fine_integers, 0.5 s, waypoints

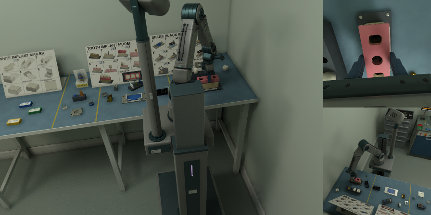R 425 -230 80, 0 0 -100, -100 -2 0, 50. Base. Camera -993 124 1032, 78 -1 -63, -9 -99 -10
42452,-22989,8039,-22381,22014,-33,5049,0,0,0

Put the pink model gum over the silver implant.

42492,-22907,7118,-22477,21984,-10,4163,5,-1,3
